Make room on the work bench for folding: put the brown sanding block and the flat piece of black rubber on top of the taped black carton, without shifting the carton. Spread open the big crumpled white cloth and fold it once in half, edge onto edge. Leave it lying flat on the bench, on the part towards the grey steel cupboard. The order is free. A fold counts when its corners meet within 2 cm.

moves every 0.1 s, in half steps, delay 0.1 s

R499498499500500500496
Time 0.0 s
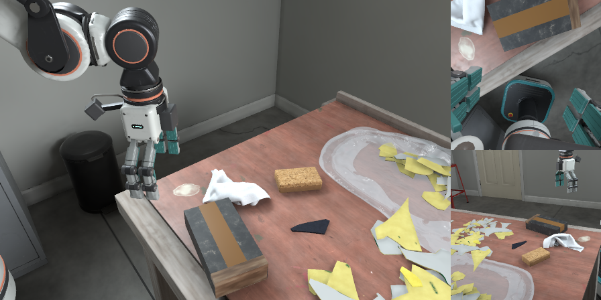C536 R465605373500600500484500401120e370475363

R511502501500498500500
R534508505500496500489
R560516508500492500500
R583524509500488500491
R594528513501486499500
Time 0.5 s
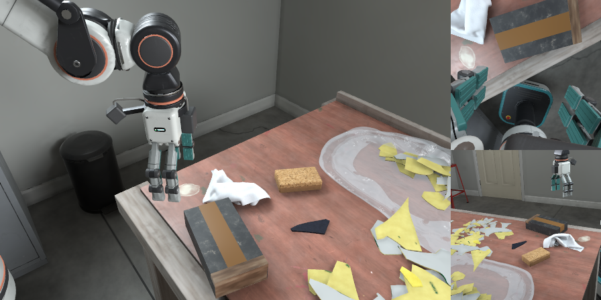C536 R477609375499600500490499401103e382480365

R598528514501486499491
R597528513500488500500
R597528513499488499492
R598528514500486497500
R598528514501486499492
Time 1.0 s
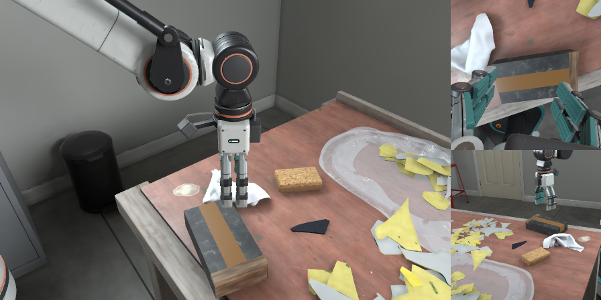C536 R505618379499600500503500400087e404496368

R597528513501486499500
R597528513500486497492
R596528514500488497500
R598528514500488497494
R593534514500488497500
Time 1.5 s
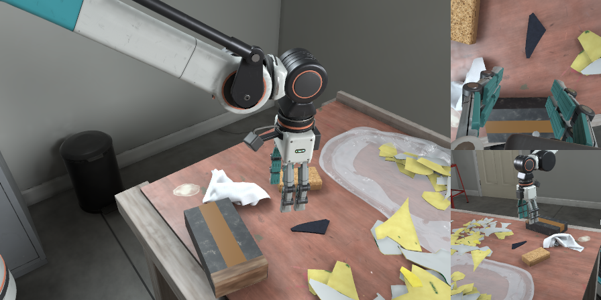C536 R533627383499600500515500401069e423518370

R580544512500488497500
R552548507500492497500
R521544503
R501528499
R496510498501500499500
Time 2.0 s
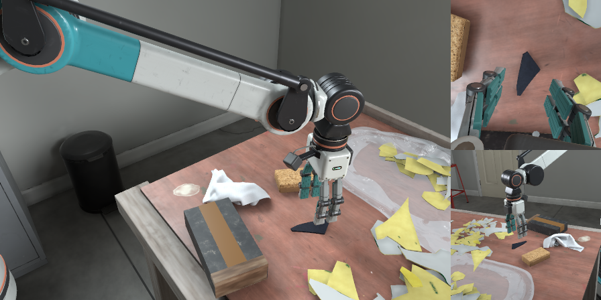C536 R545639385499600499521500402068e432536371

hold
R499496499
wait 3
R496494498
hold
R497494497
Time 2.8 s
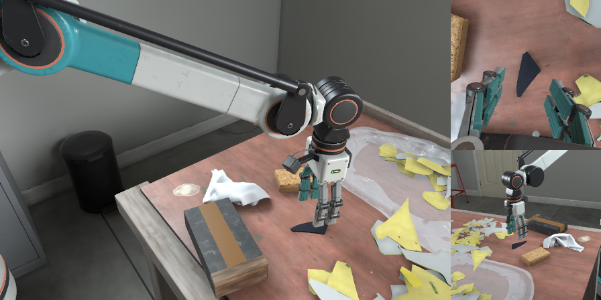C536 R545639385500600500521500402068e432536371

hold
R499496499
R499498499500500500497
R500512497
R500528494501500499500
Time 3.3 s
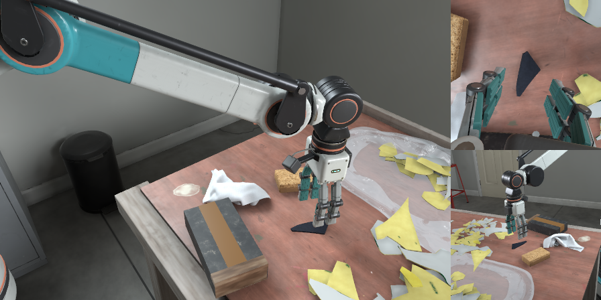C536 R545639384499600500521500402068e432537371

R502542493
R502544493
R500536494
R499524496
R499510499
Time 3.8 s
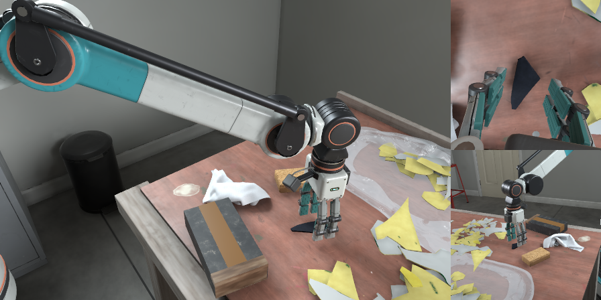C536 R546651383500600500521500402065e434544370

hold
R497496500
hold
hold
R499502499
R499506499
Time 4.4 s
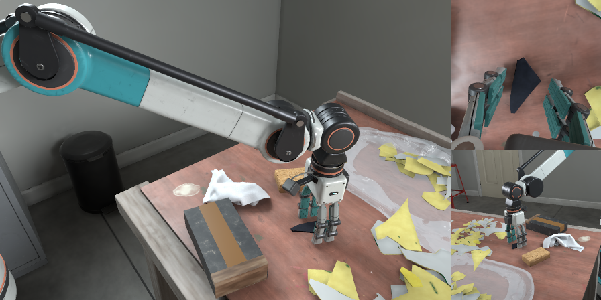C536 R546652383500600500521500402065e435544371

R499508499
R499508499
R499496499
hold
hold
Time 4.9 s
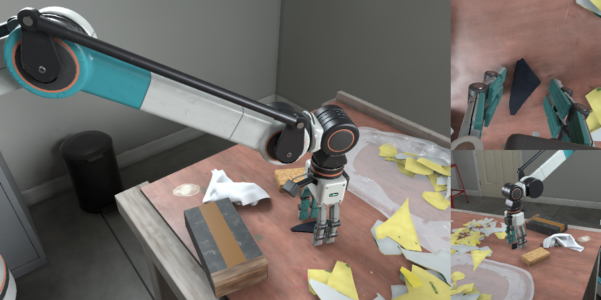C536 R546653383500600500521500402065e435545371

hold
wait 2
R496494498499500499479
R496492498499500499463
hold
hold
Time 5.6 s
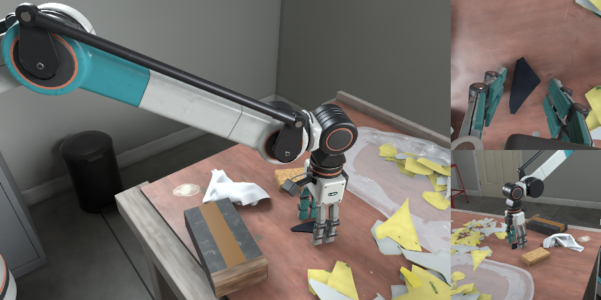C536 R545652383501600500521500402048e434544371

hold
hold
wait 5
R499470499
R499440499
R495414497
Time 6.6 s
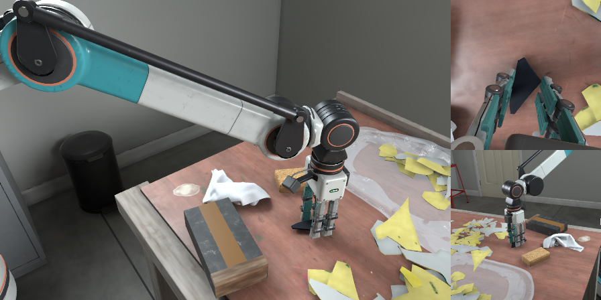C536 R546646383500600500521500402039e433540371

R489402494
R467412481
R440436465
R419468451
R410490447
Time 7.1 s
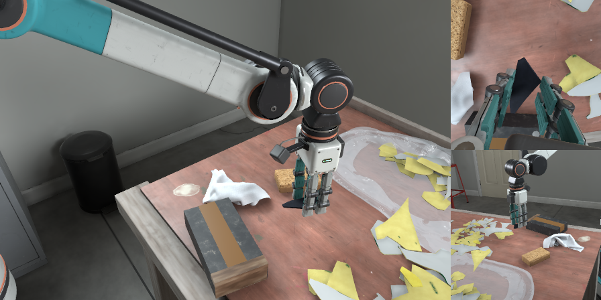C536 R534628376501600500521500402039e423518367

R408502445
R407504446500500503500
R405502445
R408504445
R415518450
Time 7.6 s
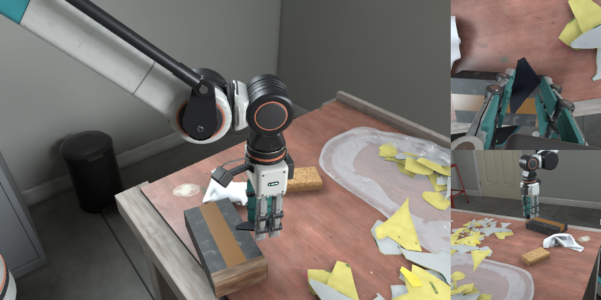C536 R508629362501600500521500402039e410501360

R429532459
R459540475
R486540491
R500526497
hold
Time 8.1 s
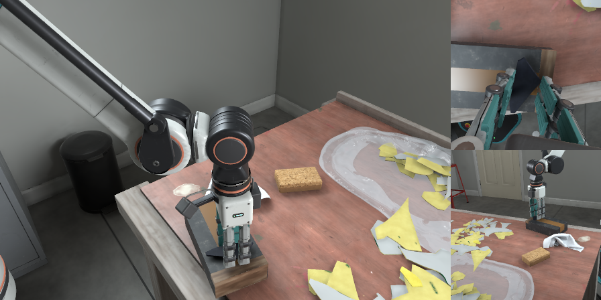C536 R499639356500600500521500402039e411502358

hold
hold
hold
R499502499
R497506500
R497508500
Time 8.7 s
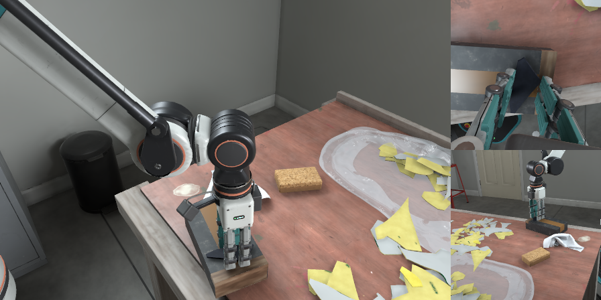C536 R499639356500600500521500402039e411502358

R499508499
R499496499
hold
hold
hold
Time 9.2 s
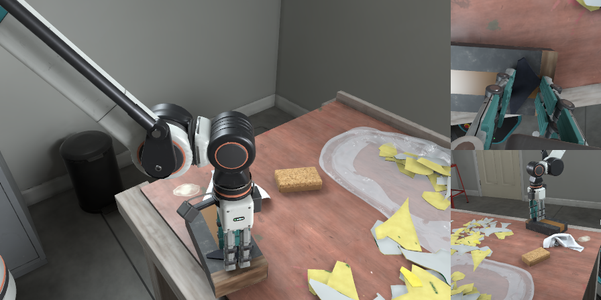C536 R499640356500600500521500402039e411502358

hold
hold
R499496499500500500519
hold
hold
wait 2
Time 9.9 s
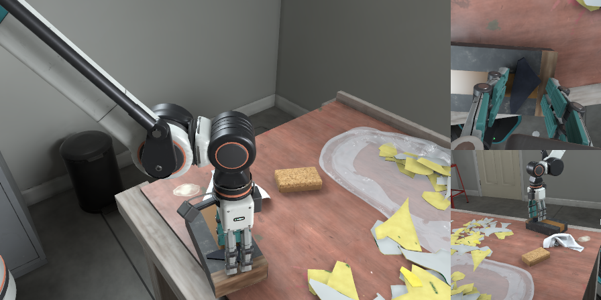C536 R499639356500600500521500402058e411502358

hold
R497486500
R497460500
R506442510500500500505
R523444538500502500500
R543458566500504500511
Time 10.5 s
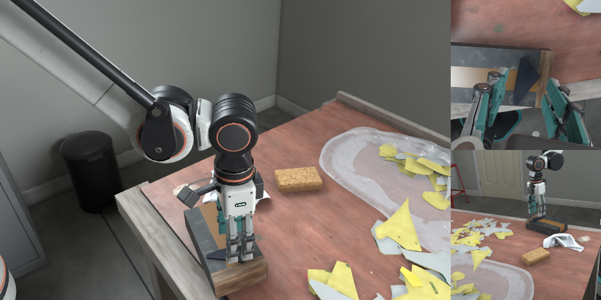C536 R501629360500600500521500402063e407498360

R553478584500504500500
R559492590501504499506
R559498590501506499500
R557498591501506499507
R557498591501504499500
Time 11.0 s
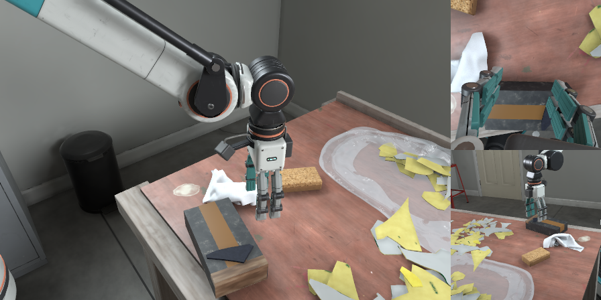C536 R518627384499600500516500401081e415507370

R557498588501504499507
R559498590501506499500
R557498591501506499507
R557498591500504497500
R556506587500504497505
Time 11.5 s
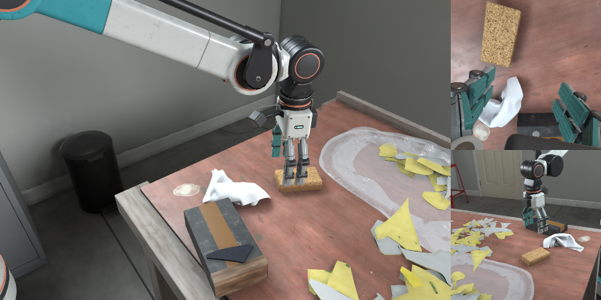C536 R534627410499600499511499401094e424524382

R548524575503504497500
R535540554503504497500
R518544527
R504538504
hold
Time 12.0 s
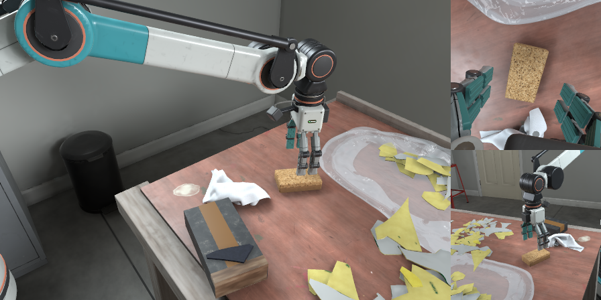C536 R542637422500600500508500400098e430542388

R497502497
hold
hold
R494512500500498500493
R492530500500496500492
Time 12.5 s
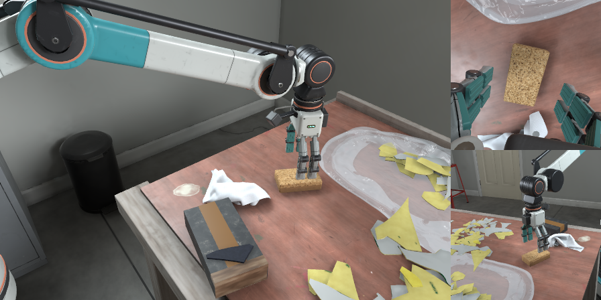C536 R542639422500600500509500400098e430542388

R493544501
R494548500
R496540498
R499526499
R499510499
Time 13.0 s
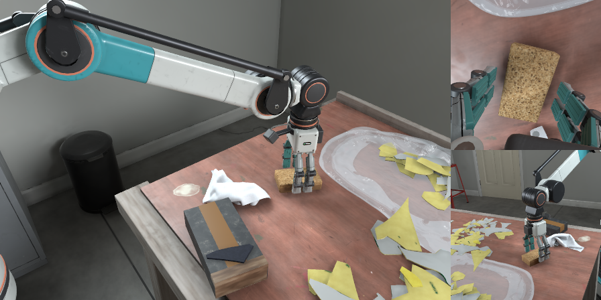C536 R541651422500600500510500401090e432548389

hold
R497496497500500500460
R499496499500500500460
R499496499500500500460
hold
R497498500500500500474
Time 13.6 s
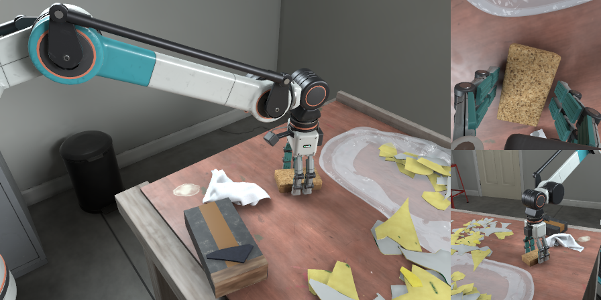C536 R541651422500600500510500401063e432548389

hold
hold
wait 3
R499470499
R499438499
R495410497
